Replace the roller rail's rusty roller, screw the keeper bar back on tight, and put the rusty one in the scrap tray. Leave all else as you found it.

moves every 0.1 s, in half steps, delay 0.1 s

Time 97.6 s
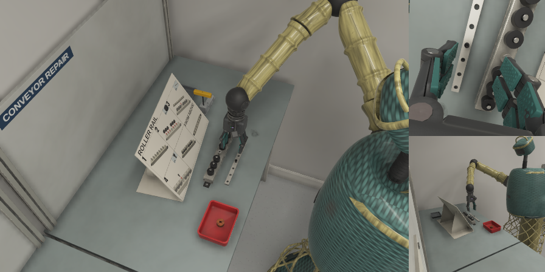C552 R523794468498600495407500538061e605673532

R514534475511500496500
R508518486
hold
hold
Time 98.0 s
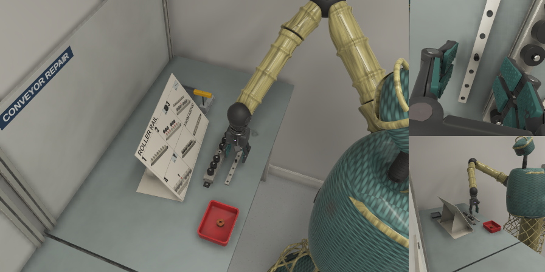C552 R525799465500600500407500538061e598671529

hold
R500520500499500498476
R502540499
R500546500
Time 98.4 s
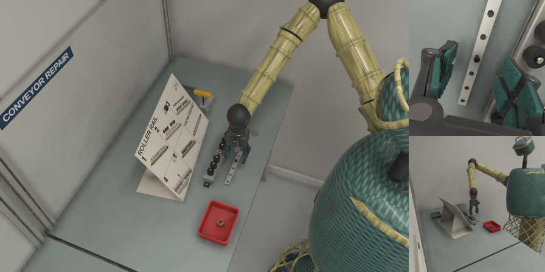C552 R525804465501600500407501538046e596674529

R500538500
R502530499
R501526497
R499516498
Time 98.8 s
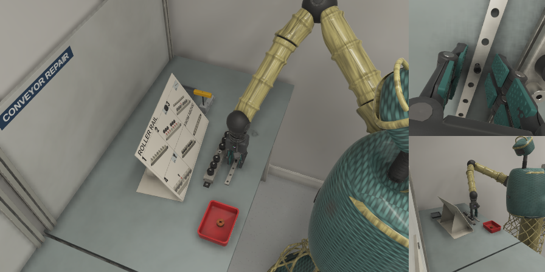C552 R525811465501600500407501538037e592678529

hold
R500498500
R500498500501500502464
hold
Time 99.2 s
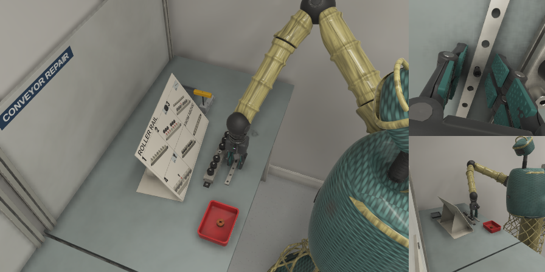C552 R525812465500600500407500538033e592678529

hold
hold
hold
hold
R500478500
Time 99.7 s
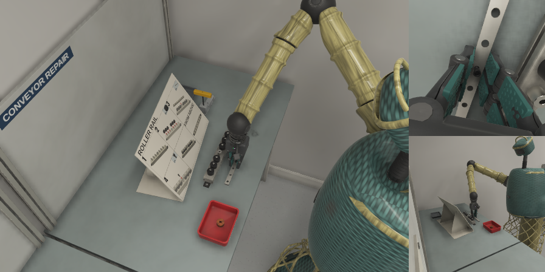C552 R525812465500600500407500538017e592678529

R500454500
R497434499
R492428501
R468446512
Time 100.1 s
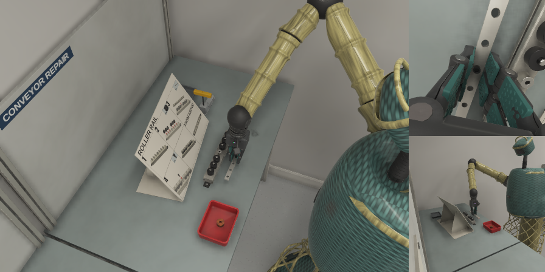C552 R524799465499600500407499538017e598671528

R448472522499500498500
R450494521
R463502514
R481500505
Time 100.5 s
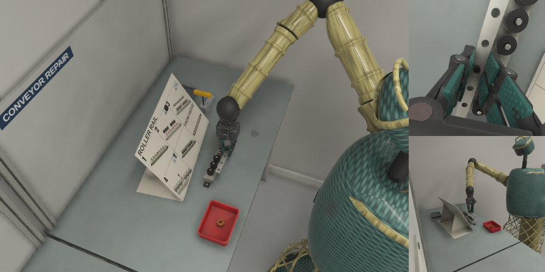C552 R515796469501600499407501538017e596671528

hold
hold
hold
R500500500
R496500501
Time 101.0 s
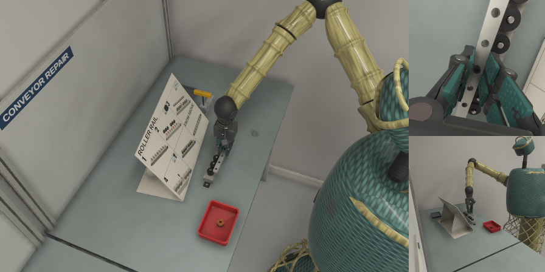C552 R513796470500600500407500538017e595672527

R493502503
R491502504
R491502504
R491502504
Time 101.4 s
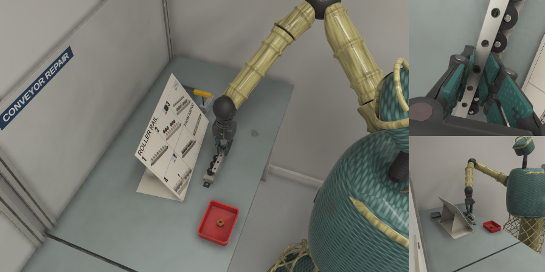C552 R512796470500600500407500538017e594673527

R491502504
R491502504
R491502504
R491502504
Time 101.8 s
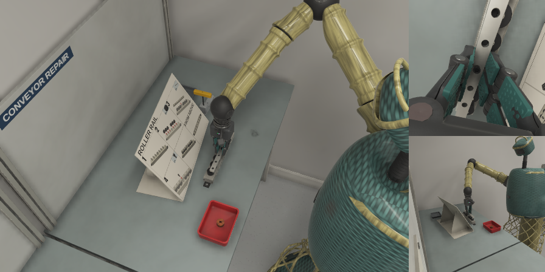C552 R510797471500600500407501538017e593673527

R491502504
R494504502
R496506501
R498506501
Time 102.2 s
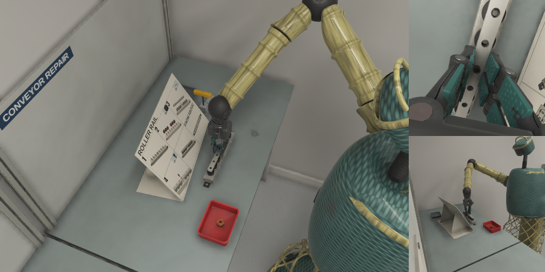C552 R508798472500600500407501538017e592674527

R500506500
R500508500
R500510500
R500506500
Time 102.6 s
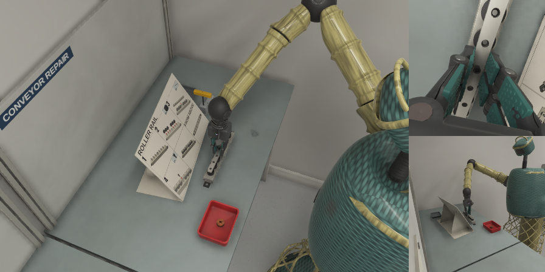C552 R508799472500600499407500537017e591675527

hold
hold
R500500500
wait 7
R500500500500500500520
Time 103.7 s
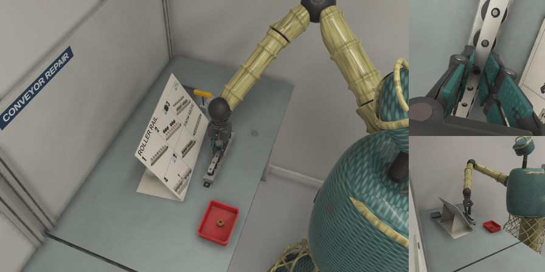C552 R508800472500600500407500537017e591675527

hold
hold
hold
R499494498
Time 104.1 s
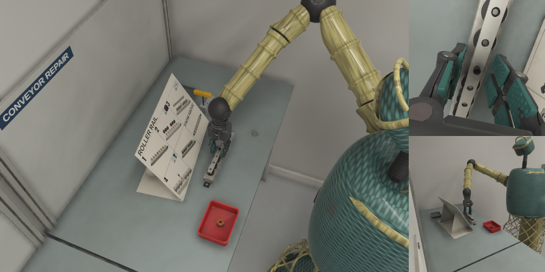C552 R508800472500600500407500537038e591675527

R499478498
R499462503501504502524
R494450517504514509500
R487446537505528519540
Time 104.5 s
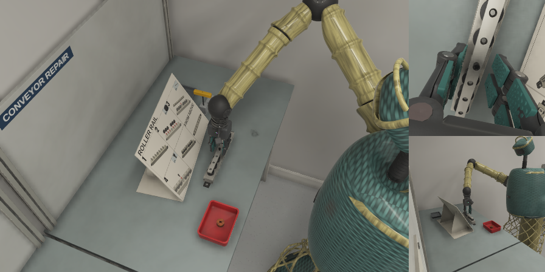C552 R508794473499600500408499540042e595671527

R477446562508548531540
R471446582508564538500
R468448589503570535500
R467450592499570530500
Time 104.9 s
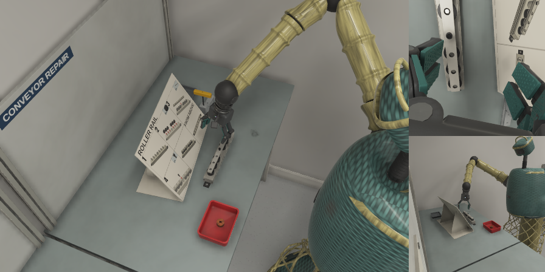C552 R503783485479598508428479567092e606664527

R466454595495572519500
R466456595486572509500
R468462596480574497500
R469468593475572484500
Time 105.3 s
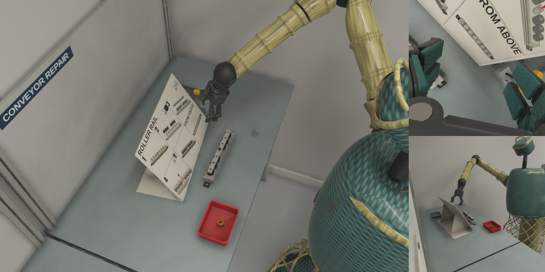C552 R495772509473595516485479597092e612662528

R470474584474566476500
R474478572475558475500
R483482550479542480500
R491490531486528486500
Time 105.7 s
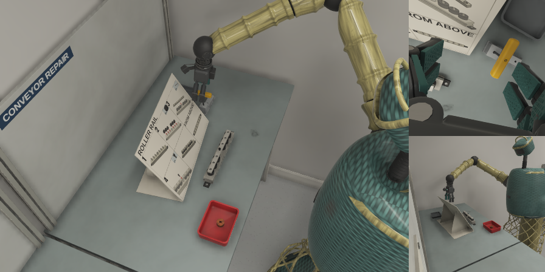C552 R489766526495600504530497595092e603667528

R495500515495514493500
R497510503
R499512498
R502508499
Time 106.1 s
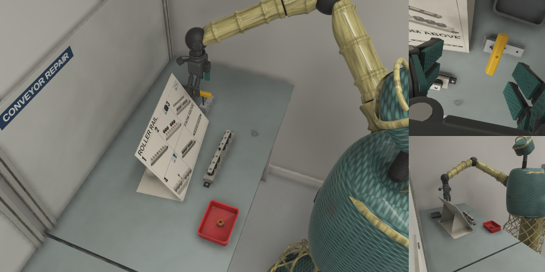C552 R488767529500600500539500592092e601669528

R502506499
R499504498
R499502498
hold
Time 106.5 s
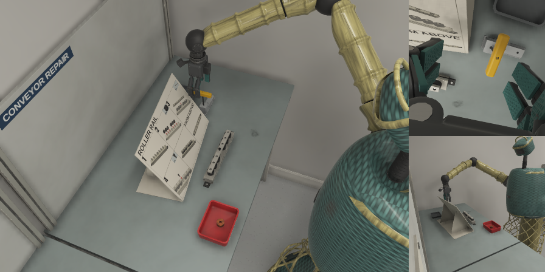C552 R488768529500600500538500592092e600669528

hold
R501502502500500500466
R503516514
R509534529500500500460
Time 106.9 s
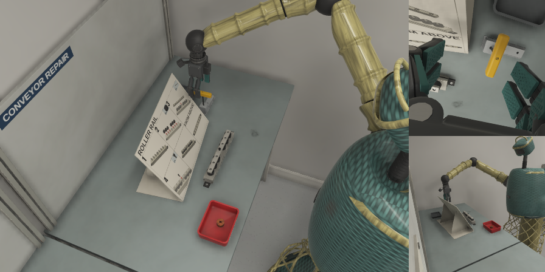C552 R488769530500600500538500592081e600669528

R515554539500498500477
R516566541
R509562524
R503554507
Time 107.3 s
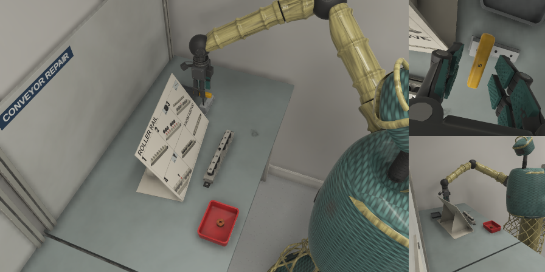C552 R491783538500600500538500593046e601677532

R499540498
R499528498
R501514497
hold
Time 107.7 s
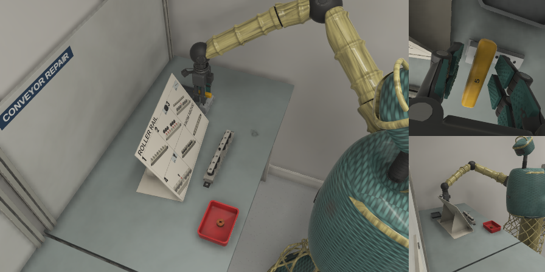C552 R491789538500600500538500593046e599680533

hold
R499498498500500500460
R500500500500500500460
R500500500500500500460
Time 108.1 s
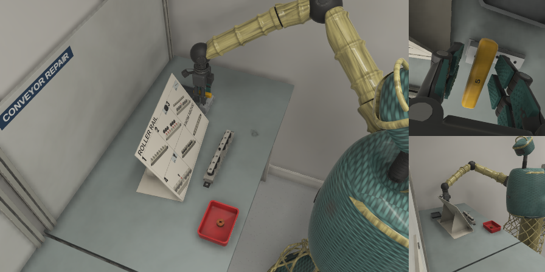C552 R491789538500600500538500593030e599680533

R500500500500500500470
hold
hold
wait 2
R499476498
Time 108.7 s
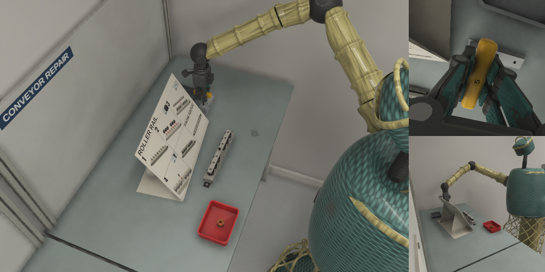C552 R491790538500600500538500593016e599680533

R499454498
R499438498
R500436496500498500500
R502438484500488500500
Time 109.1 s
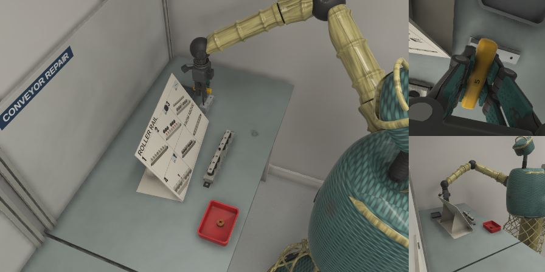C552 R491779538500600500537500593016e602675532

R507444467498474501500
R513458435497452499500
R522472406497430499500
R525484392498418501500
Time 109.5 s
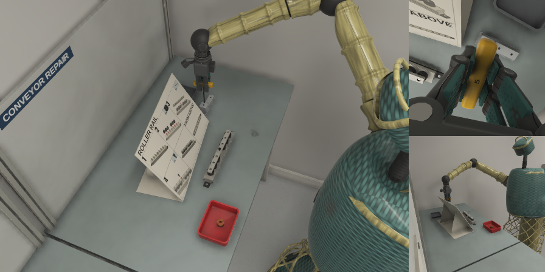C552 R494769527500600499510501600016e607671532

R528488389496416501500
R528494389496416501500
R527498387496416501500
R527504387496414501500
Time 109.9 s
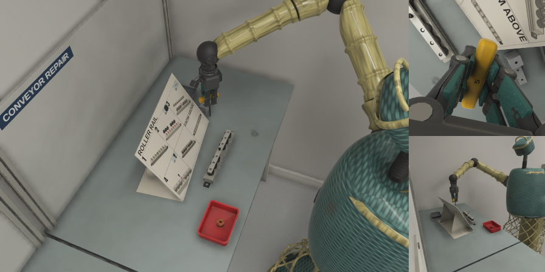C552 R500767503499600499448501585016e610671533

R526508389496416501500
R524512396497422503500
R522512408499432503500
R516510432498450501500
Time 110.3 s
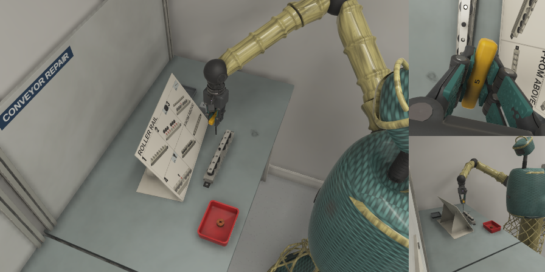C552 R506769480499600497408500540016e607672532

R511508455497466499500
R505510479497482499500
R502510493
R499508498
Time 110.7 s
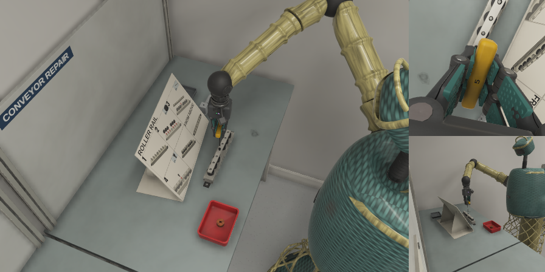C552 R508771472500600496402500519016e605674532

R499508498
R499506498
R500504500
hold
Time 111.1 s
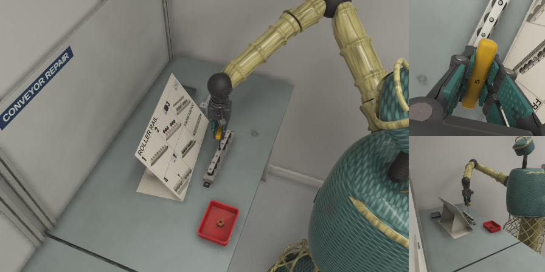C552 R508772472500600496402501519016e605674533

hold
hold
R499504498
R500508500501500502500
R500508500
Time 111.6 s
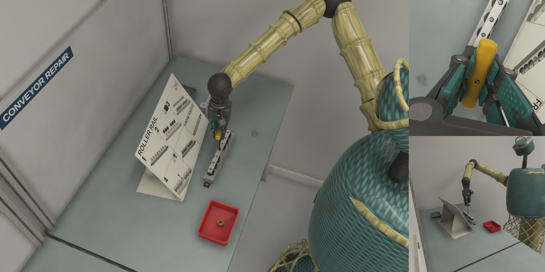C552 R508773472500600496402500519016e604675533

R502504499
R502506499
R499508498
R499506498
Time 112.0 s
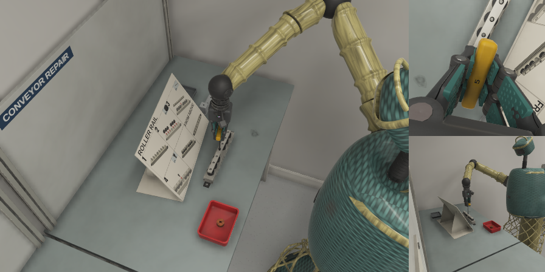C552 R508775472499600496402499519016e604675533

hold
hold
R500500500500526500500
R500502500500554500500
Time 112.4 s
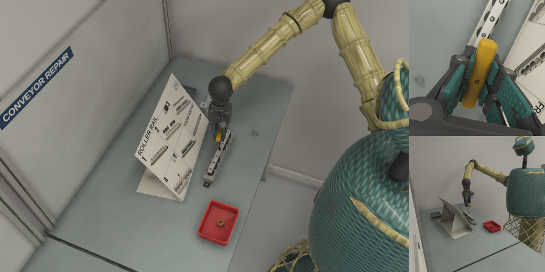C552 R508775472499600497402499522016e604674532

R500502500500576500500
R500502500502590499500
R500502500502598499500
R500502500502598499500
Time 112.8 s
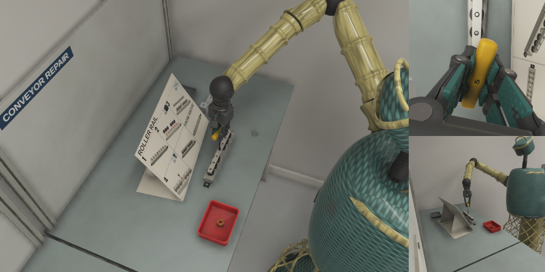C552 R508775472497600498426499567016e604670530

R500502500502598499500
R500502500502600499500
R500502500502602499500
R500502500502602499500
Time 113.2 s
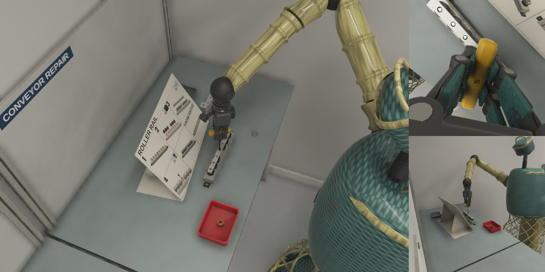C552 R508775472496600500503500600016e601658522

R500502500502604499500
R500502500502604499500
R500502500501604497500
R499502498501604497500
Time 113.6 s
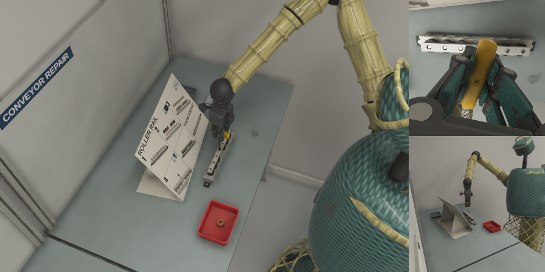C552 R508775472498600502574500568016e598648512

R499502498504604499500
R499502498504604499500e468446429
R500500500502594499500
R500500500502580499500
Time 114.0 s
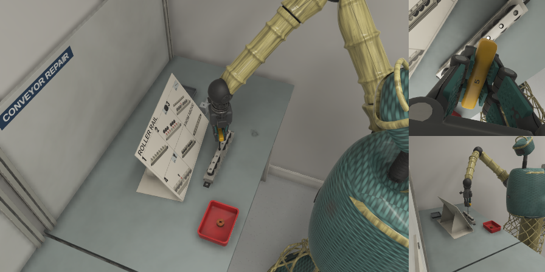C552 R508776472500600503600500495016e592638499

R500494500502548499500
R500486500502510499500
R500484500502476499500
R500492500500454500500
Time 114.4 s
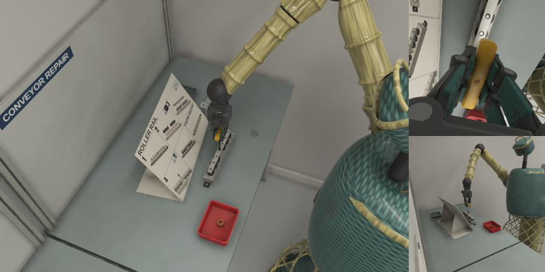C552 R508774472501600503595500470016e592636496

R500498500498430501500
R498500501498410501500
R500500500500402500500
R500500500501400502500
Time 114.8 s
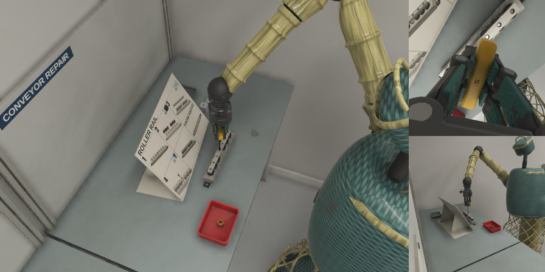C552 R508773472499600503596500528016e597644508

R499500498499398503500
R502502499498398501500
R500502500500398500500
R499500498500398500500
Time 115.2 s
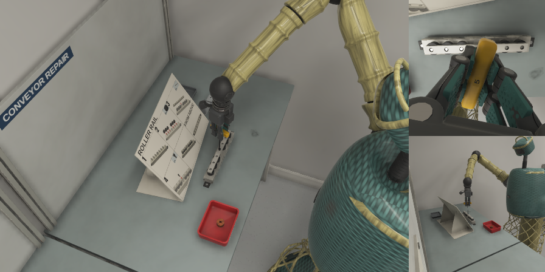C552 R508773472497600502549500587016e601655520

R499500498500398500500
R500500500500398500500
R500500500498398501500
R500500500498398501500
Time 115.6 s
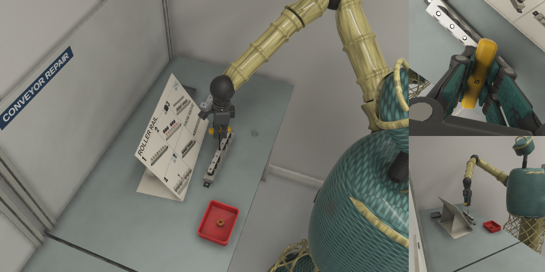C552 R508773472497600499472500596016e604665527

R499500498500398500500
R499500498500398500500
R499500498500398500500
R500500500500398500500
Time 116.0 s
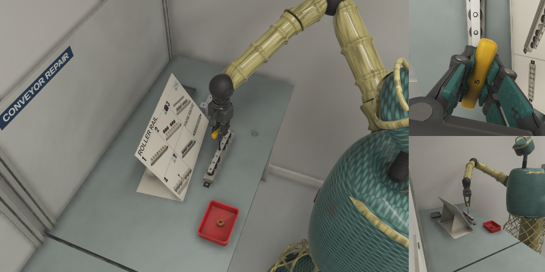C552 R508773472498600497412500548016e605674532

R499500498500398500500
R499500498498398501500
R499500498500398500500
R500500500500398500500
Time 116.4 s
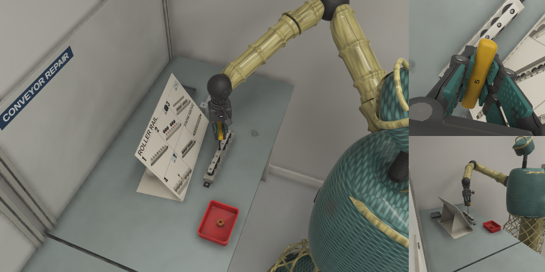C552 R508773472501600496402500482016e604679535

R499500498500398500500
R499500498500398500500
R501500497500398500500
R502500499498398501500
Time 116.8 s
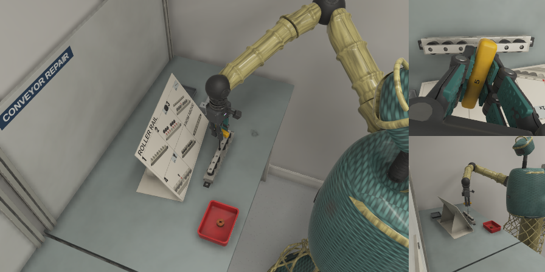C552 R508773472503600499452500412016e603686537

R500500500498406501500
R500500500500416500500
R499500498500442500500
R499500498500476500500
